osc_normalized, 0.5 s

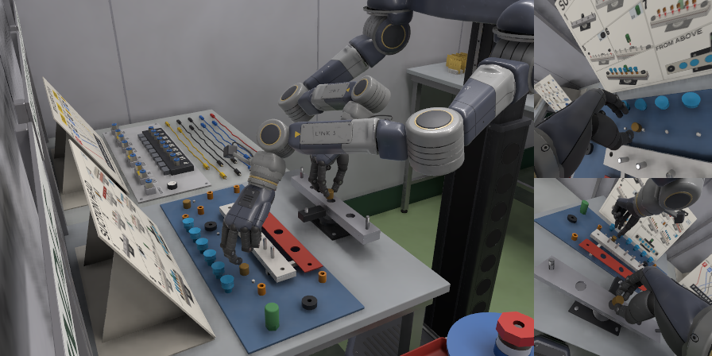R 386 -3 89, 0 0 -100, 100 -1 0, 12, tips 15 33 124, 24 61 126, 6 59 124, -10 42 56, -22 42 51. L 653 91 59, 0 0 -100, -87 -50 0, 32, tips 15 -24 124, 24 -70 125, 7 -71 125, -10 -40 66, -21 -39 60. Base. Camera 946 848 625, -38 -81 -45, -90 44 -3

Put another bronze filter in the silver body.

[-0.014, 0.010, -0.013, 0.000, 0.000, 0.000, 1.00, 0.000, 0.000, 0.000, 0.000, 0.000, 0.000, 0.000, 0.000, 0.000, 0.000, 0.000, 0.000, 0.000, 0.000, 0.000, 0.000, -0.002, 0.000, 0.000, 0.000, 0.000, 0.33, 0.000, 0.000, 0.000, 0.000, 0.000, 0.000, 0.000, 0.000, 0.000, 0.000, 0.000, 0.000, 0.000, 0.000, 0.000, 0.000, 0.000, 0.000]
